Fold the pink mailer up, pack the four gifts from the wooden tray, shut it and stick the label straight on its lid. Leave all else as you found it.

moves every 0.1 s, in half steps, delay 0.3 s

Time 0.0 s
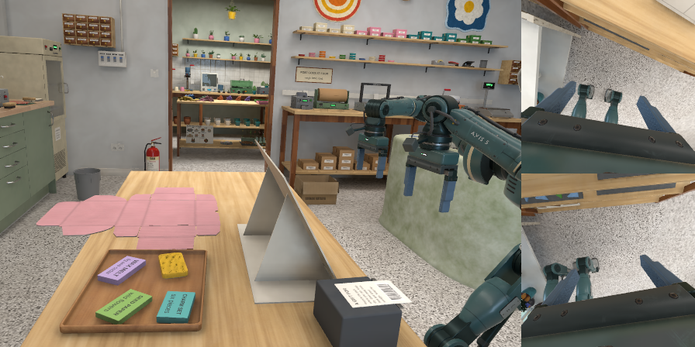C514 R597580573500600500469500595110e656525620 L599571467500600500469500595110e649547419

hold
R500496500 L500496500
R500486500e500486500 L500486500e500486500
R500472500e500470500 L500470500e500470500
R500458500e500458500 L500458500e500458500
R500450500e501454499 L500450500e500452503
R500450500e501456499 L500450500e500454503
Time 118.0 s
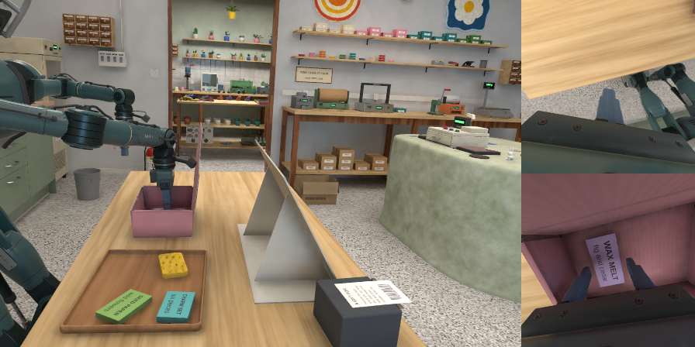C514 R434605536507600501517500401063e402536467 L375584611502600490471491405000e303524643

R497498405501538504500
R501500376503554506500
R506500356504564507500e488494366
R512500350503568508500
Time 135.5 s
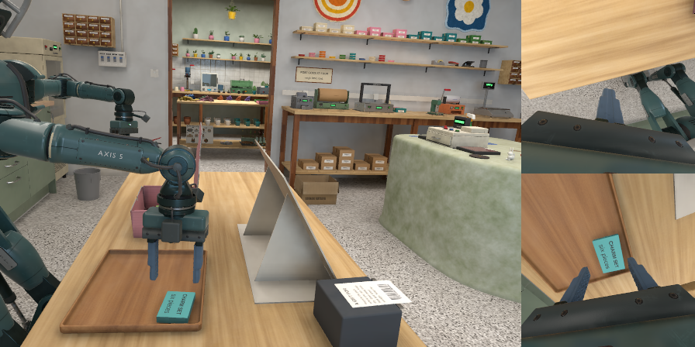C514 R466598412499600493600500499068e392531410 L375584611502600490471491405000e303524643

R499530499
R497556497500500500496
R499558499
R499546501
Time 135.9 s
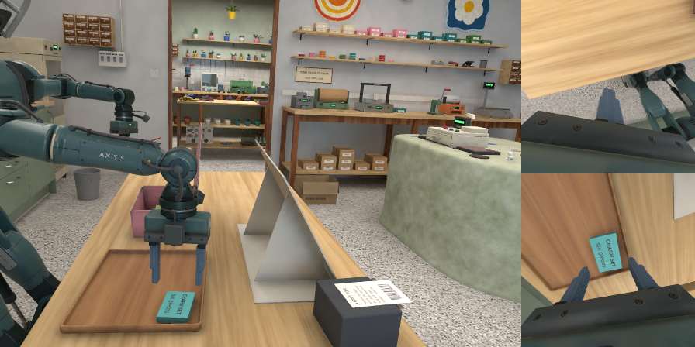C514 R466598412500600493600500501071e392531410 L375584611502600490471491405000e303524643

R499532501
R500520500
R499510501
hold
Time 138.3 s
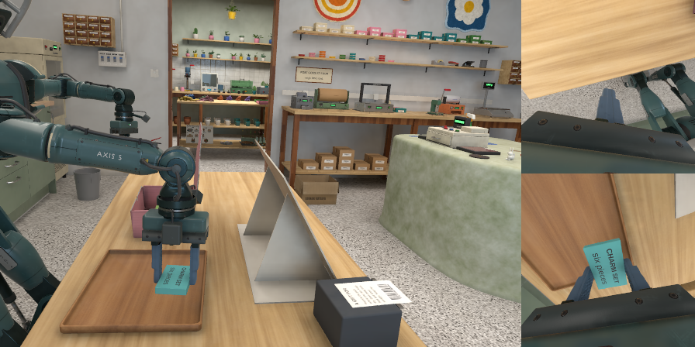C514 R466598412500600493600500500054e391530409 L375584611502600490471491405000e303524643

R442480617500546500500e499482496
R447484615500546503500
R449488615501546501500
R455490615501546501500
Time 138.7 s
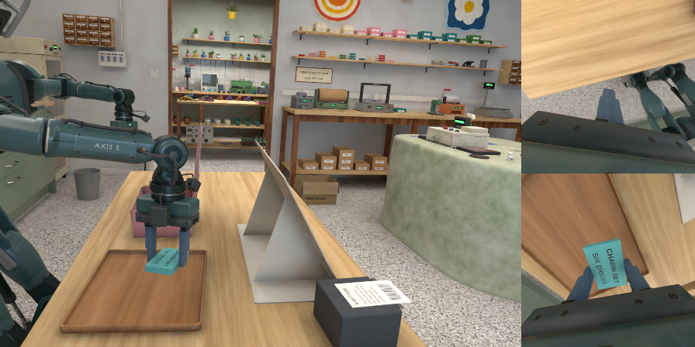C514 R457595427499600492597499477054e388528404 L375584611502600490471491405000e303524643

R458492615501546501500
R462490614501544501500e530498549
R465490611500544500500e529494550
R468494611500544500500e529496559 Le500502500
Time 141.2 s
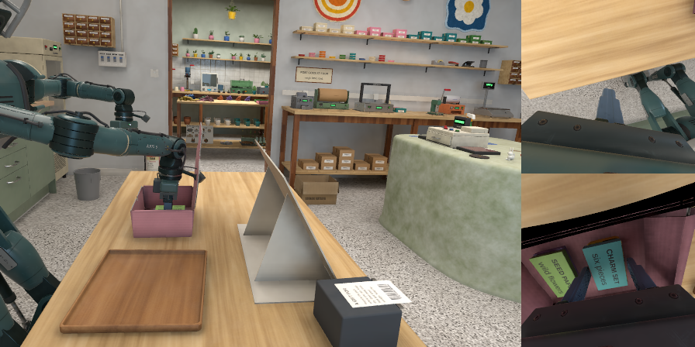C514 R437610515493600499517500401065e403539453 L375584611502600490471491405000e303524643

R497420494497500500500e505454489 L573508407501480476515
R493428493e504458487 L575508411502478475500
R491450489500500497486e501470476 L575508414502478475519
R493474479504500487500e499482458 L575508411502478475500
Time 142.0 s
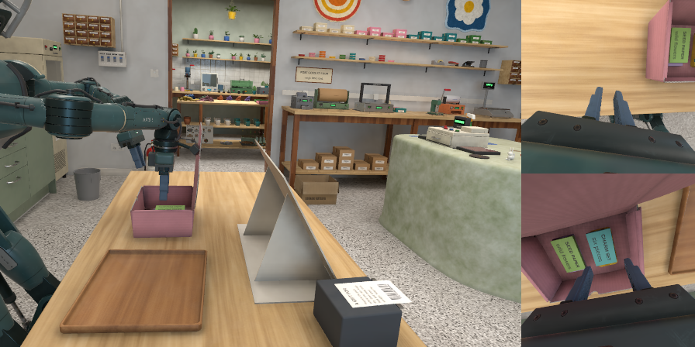C514 R436590512498600499517499401052e404527445 L402587579532595498496499400021e335527638

R492502436512498433500 L569510417502482477500e589522422
R491500461509498456500 L544506446503488486500
R496500487504500482500
R500500500500500497500
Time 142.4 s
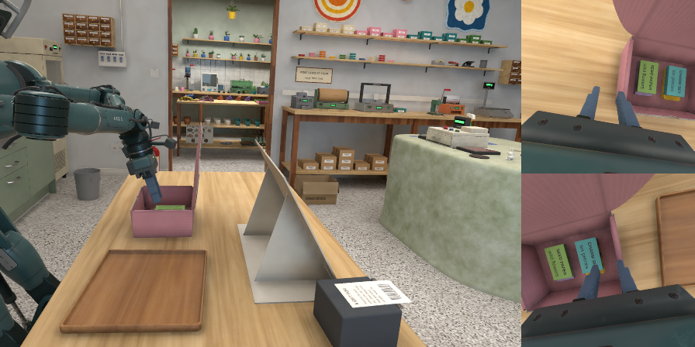C514 R434590500535593505516499401031e400526425 L418588560549587506512500401031e358533624

R500500503 L500500503
hold
hold
hold
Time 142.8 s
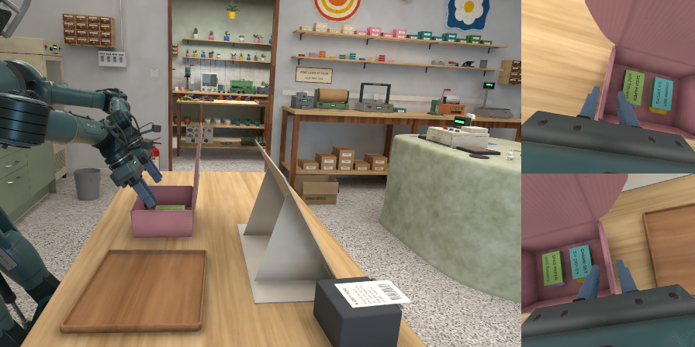C514 R433590495553584508517499401031e397527418 L423589553553584509517500401031e365534617

R517532505 L517532505
R534562508 L534562508
R540570508 L538572506
R535560507 L535560507
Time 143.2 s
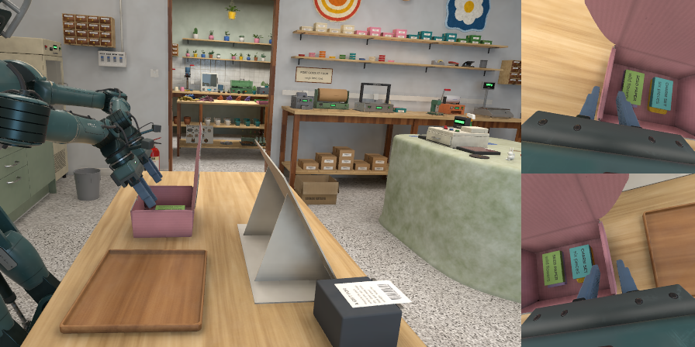C514 R433590495553584508517499401031e397527418 L423589553553584509517500401031e365534617

R531550502 L531552505e507522484
R527540501 L526544505e505514489
R516522501 L516524504
hold
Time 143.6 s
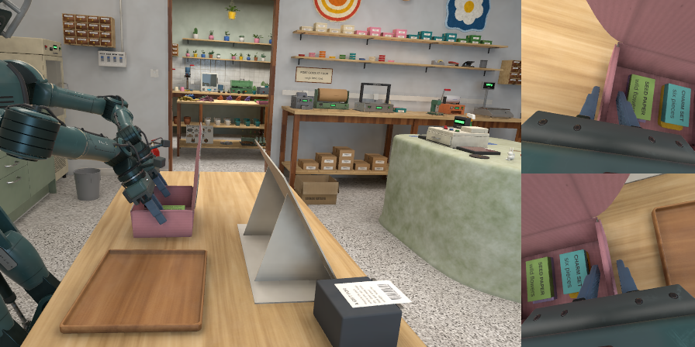C514 R441603497553584508517499401031e398534422 L431602554553584510517500401031e366541614

R500498500
R500500500501500499489 L500500500499500499490
hold
L500502500
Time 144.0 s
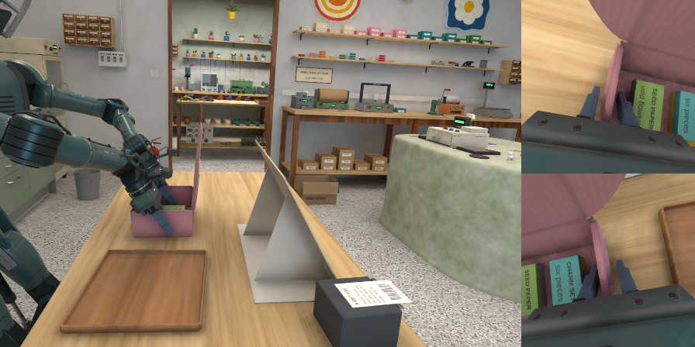C514 R445608497553584508517499401031e398537424 L435608555553584509517500401031e367543612

hold
hold
R500502500500500500489 L500500500500500500488
hold
hold
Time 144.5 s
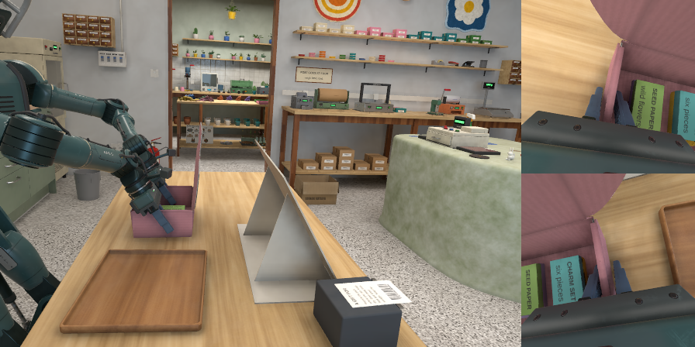C514 R445608497554584509517500401020e398537424 L435608555554584509517500401021e366543613

hold
R500500500499500501495 L501498499500500500495
R497494500499500501495 L499494499500500500495
R494484500500500500495 L496482499500500500495
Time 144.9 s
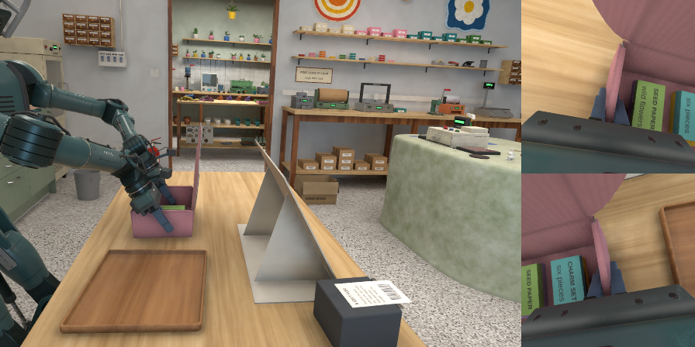C514 R445608497554584509517500401010e398537424 L435608555554584509517500401010e366543613

R484456499e500472489 L487456499501500499500
R475432498e500458486 L475434498
R463432498 L460432498
R453446496 L450442497
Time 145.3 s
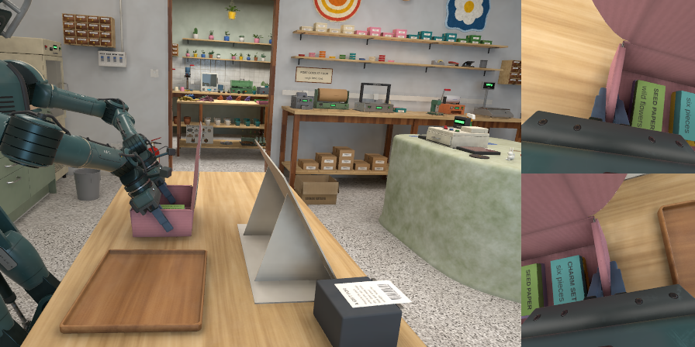C514 R444607497553584509517499401009e398536423 L434607555554584509517500401009e366542613

R440454492 L442452494
R429458490 L432458493e485478521
R416466491 L419468491
R415476490e497486492 L418478490
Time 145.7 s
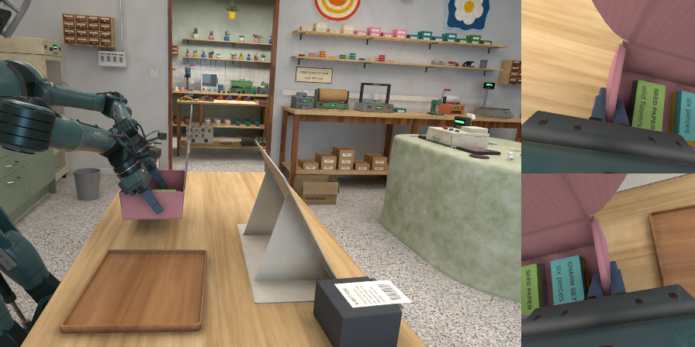C514 R436594497554584509517500401009e397529419 L426594554554584510517500401009e364537617

R443488492e499490499 L448488494
Re499498496 L482496499
R497500500
hold
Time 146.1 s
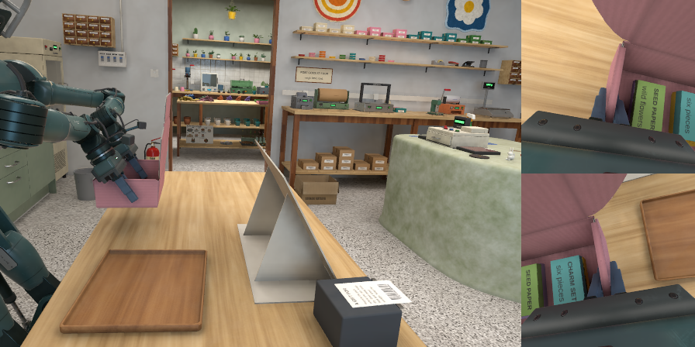C514 R420587495554584509516499401009e396527417 L410586552554584509516500401009e361534621

hold
B500501500
B500503500
B500506500
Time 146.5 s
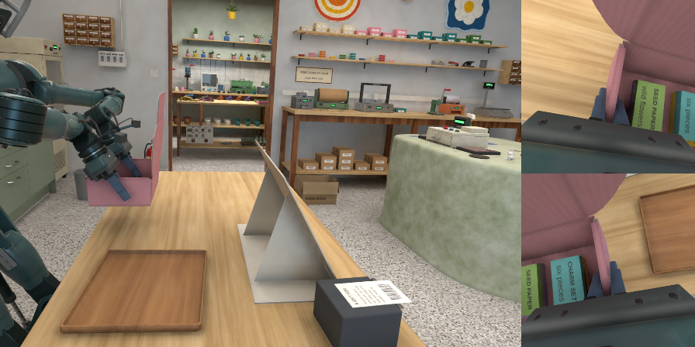C514 R417586494554584508516500401009e396526416 L408586552554584509516500401009e361534621

B499508500
B499511500
B500513500
B500515500
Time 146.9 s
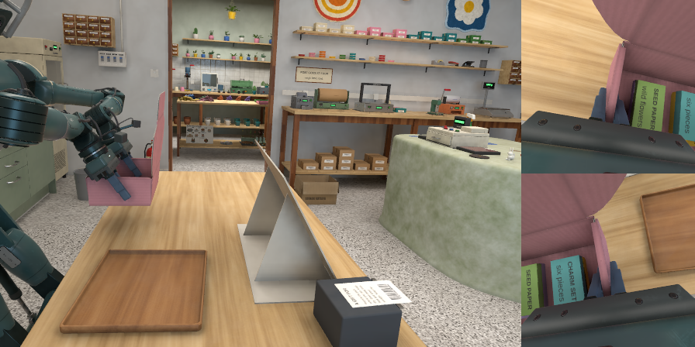C514 R417586496554584509516500401009e396526418 L407586554554584509516500401009e361534622

B500516500
B499519500
B499521500
B499523500
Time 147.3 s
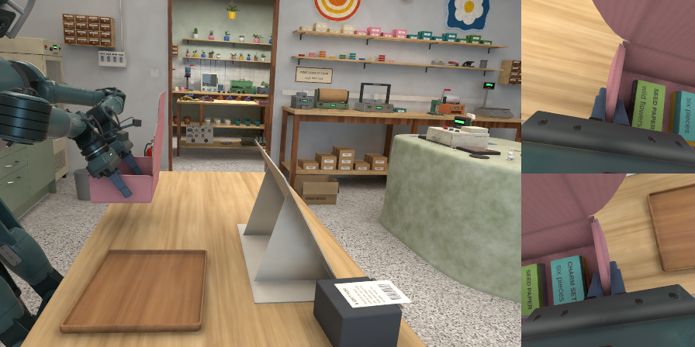C514 R416586502554584509516500401009e395526423 L406586560554584509516500401009e360534628

B499524500
B499526500
B499528501
B499530501
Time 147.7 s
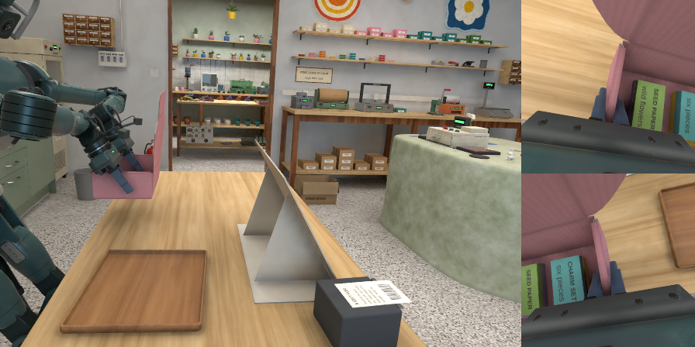C514 R414586511554584509516500401009e393526432 L404586569554584509516500401009e358534636

B499532500
B499533500
B499534500
B499535500
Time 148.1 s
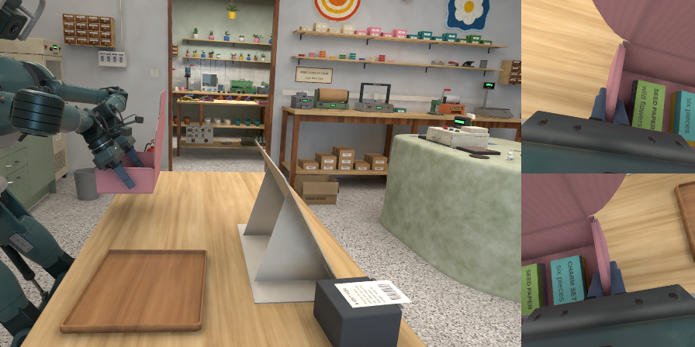C514 R411586523554584509517500401009e391526443 L402586581554584509516500401009e355534648

B499537500
B499538500
B499538500
B499539500
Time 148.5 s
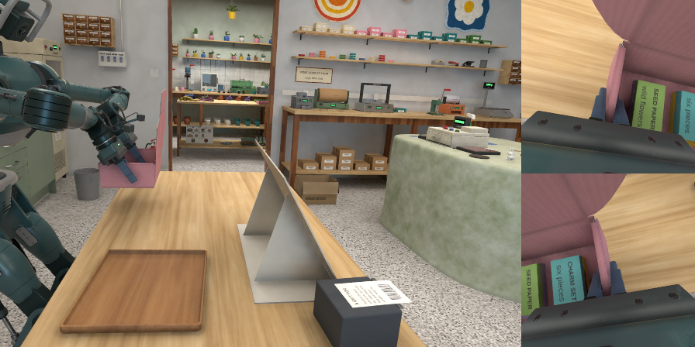C514 R408586538554584509517500401009e388526458 L399586596554584509516500401009e352534663

B498540500
B498540500
B499540501
B499540501
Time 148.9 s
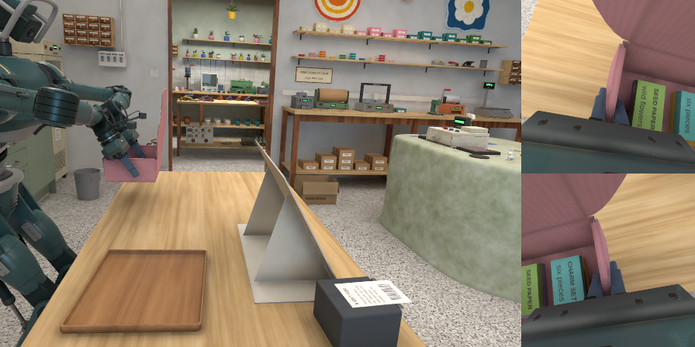C514 R405586554554584509517500401009e385526474 L395586612554584509516500401009e349534679

B499541500
B499541500
B499540500
B498539500
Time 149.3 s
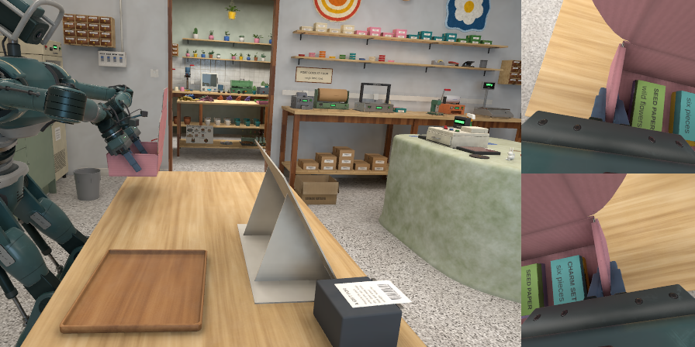C514 R402586572554584509517500401009e381526491 L392586630554584509517500401009e345534696

B498539500
B499539500
B499539500
B499538500
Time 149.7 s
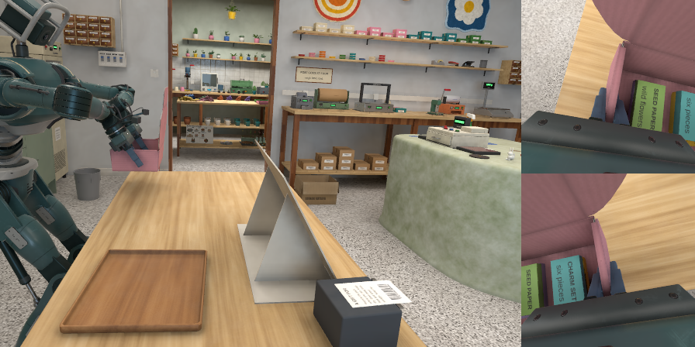C514 R398586589554584509517500401009e378526509 L388586647554584509516500401009e342534713

B499536500
B499535501
B499534501
B499532500
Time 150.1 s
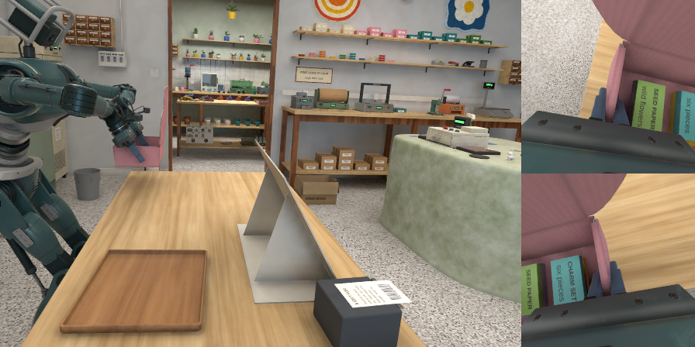C514 R395586605554584509517500401009e374526525 L385586663554584509516500401009e339534730

B499531500
B499530500
B499528500
B499526500
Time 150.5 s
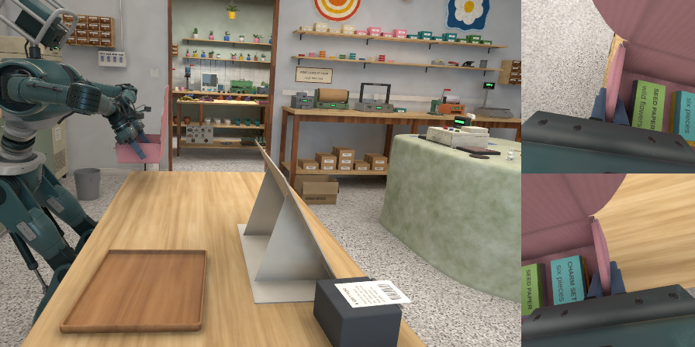C514 R392586619554584509517500401009e372526540 L382586677554584509517500401009e336534744

B499524500
B499522500
B499521500
B499519500
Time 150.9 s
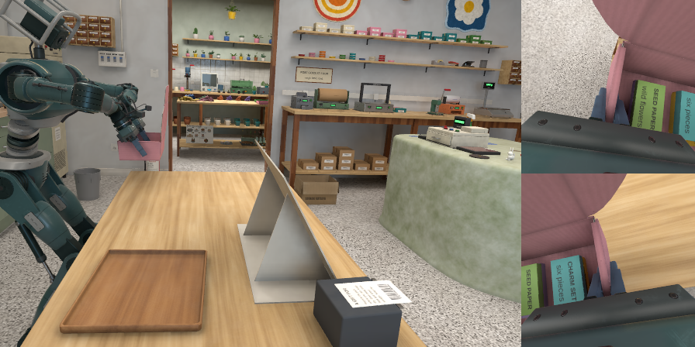C514 R390586631554584509517500401009e369526552 L380586689554584509517500401009e333534756

B500516500
B500514500
B500512500
B499510500
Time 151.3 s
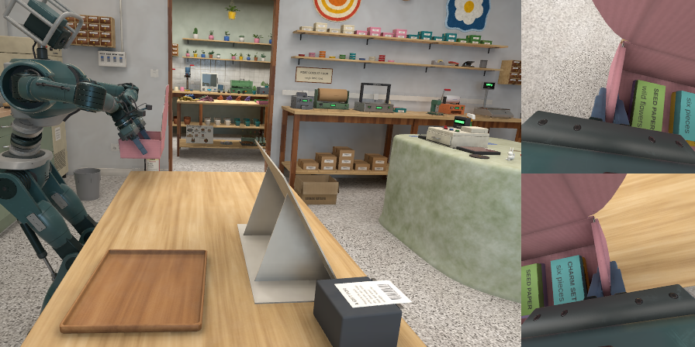C514 R388586640554584509517500401009e367526561 L378586698554584509517500401009e331534765

B499507500
B500505500
hold
B500501500
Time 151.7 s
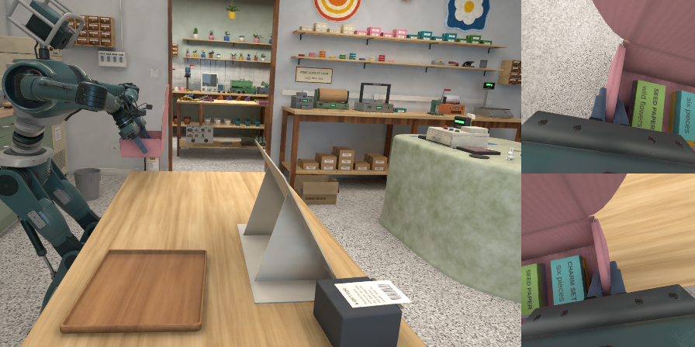C514 R387586645554584509517500401009e366526566 L377586702554584509517500401009e330534771

B500502497
B500505493
B500508488
B500510484
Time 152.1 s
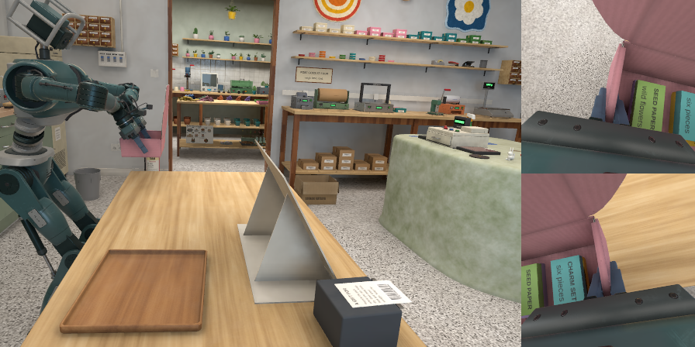C514 R387586645554584509517500401009e366526567 L377586703554584509517500401009e330534772

B500512480
B500515476
B500517473
B501520469
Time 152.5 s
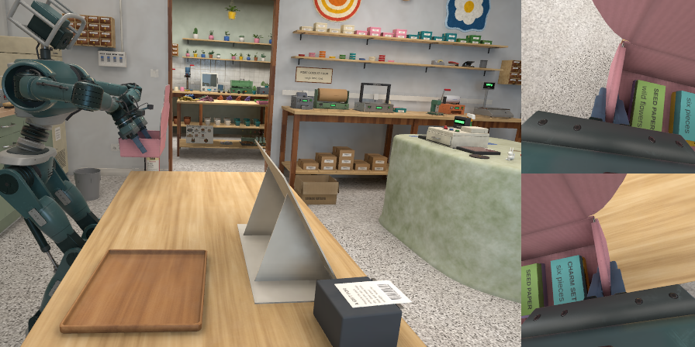C514 R385586644554584507513500401009e362526567 L378586703554584507513500401009e333534773

B501522465
B501524461
B501525458
B501527456
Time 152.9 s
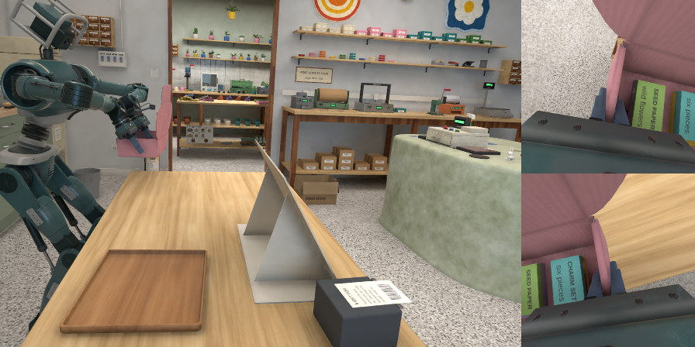C514 R383586643554584502504500400009e354526568 L380586701555584502504500400009e341534775

B501530453
B501532449
B502533447
B502534445
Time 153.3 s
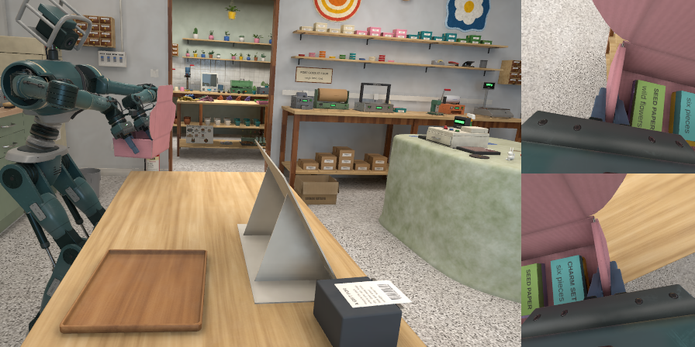C514 R379586640554584495491500400009e341526569 L384586698554584495491500400009e354534777

B502535443
B502536441
B502538439
B502539438
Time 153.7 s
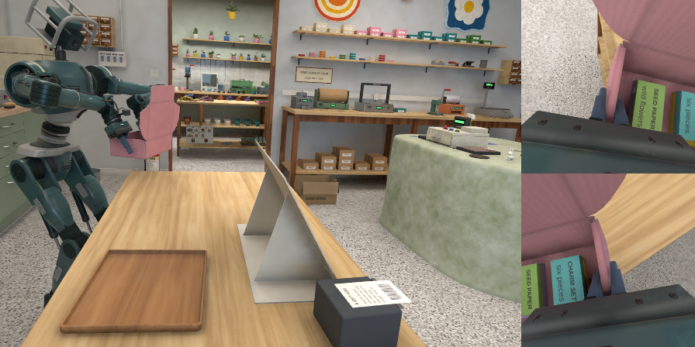C514 R374586638553584486475500403009e325526574 L388586695553584486475500403009e371534777

B502539437
B503539436
B503540435
B502540434
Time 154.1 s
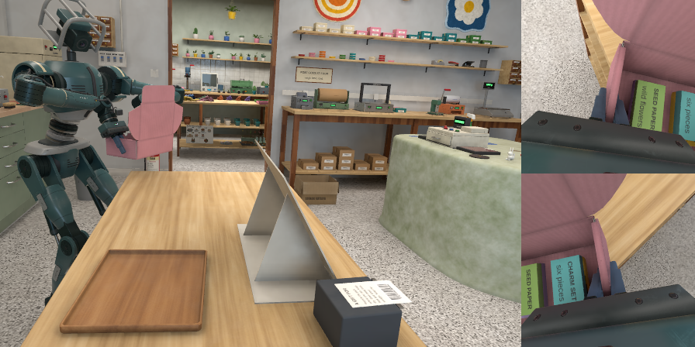C514 R367586637549584477458500409009e308526583 L392586690550584477458500409009e390534773

B502540435
B502540435
B503540436
B502539436
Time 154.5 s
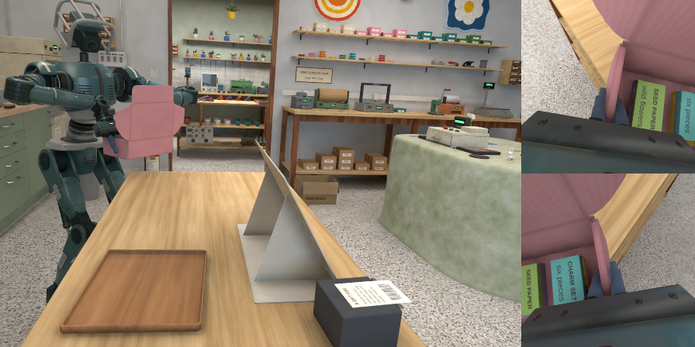C514 R360586636544584468441500419009e291526595 L394586683544584468441500419009e409534766

B502539437
B502538439
B502537441
B502536442
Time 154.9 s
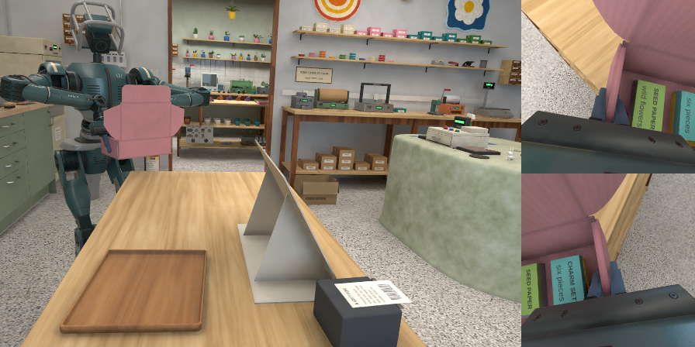C514 R353586637537584460426500432009e277526610 L396586677537584460426500432009e426534755

B502535444
B502533446
B501531449
B501530452
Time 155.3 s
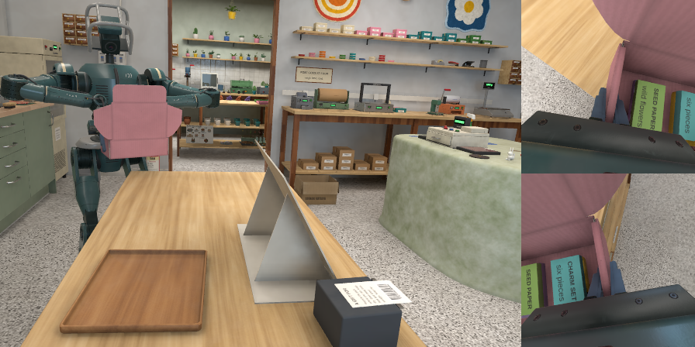C514 R347586639529584454416500446009e268526627 L396586671529584454415500447009e440534742

B501529454
B501527457
B501524461
B501522464
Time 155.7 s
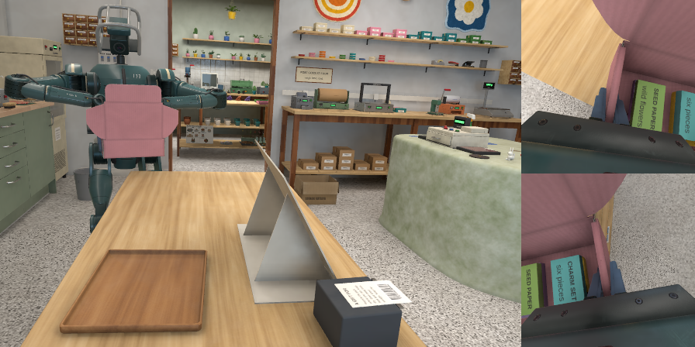C514 R342586642522584450408500460009e262526642 L396586666522584450408500460009e450534729

B501520467
B501518471
B500515475
B500513479
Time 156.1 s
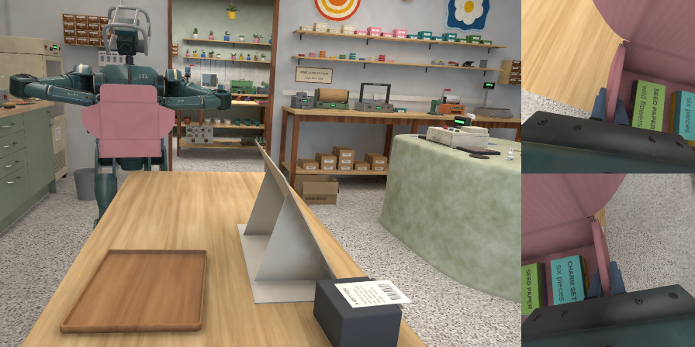C514 R339586645516584448404500471009e259526654 L395586662516584448404500471009e457534718

B500510483
B500508487
B500505492
B500503496
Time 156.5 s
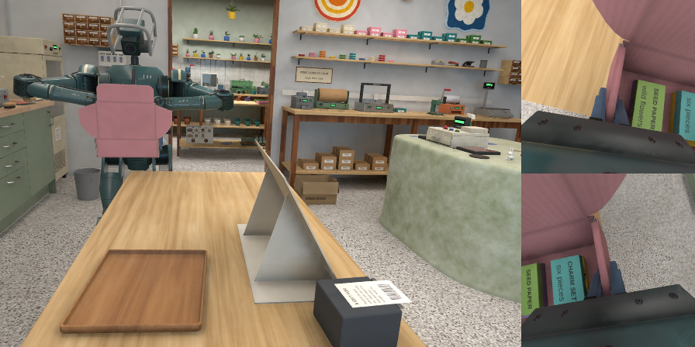C514 R337586646512584447403500478009e258526662 L394586659512584447402500478009e460534710

hold
B500502500
B500504500
B500507500
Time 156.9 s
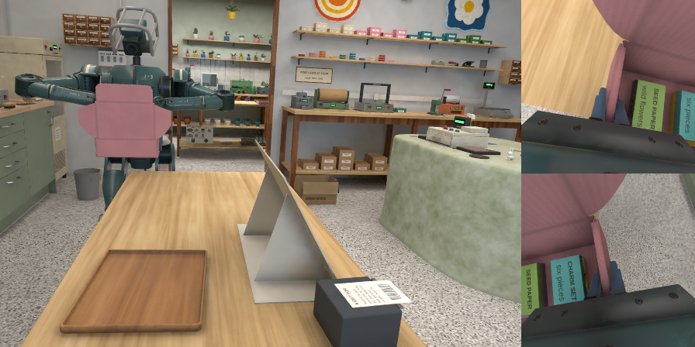C514 R336586647511584447402500480009e257526665 L394586659511584446402500480009e461534708

B500509500
B500511500
B500512500
B500514500
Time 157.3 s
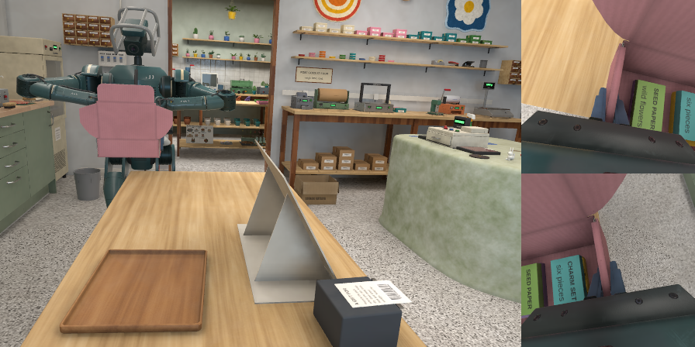C514 R338586647511584447402500480009e259526666 L396586659511584446402500480009e462534708

B500516500
B500519500
B500521500
B500522500
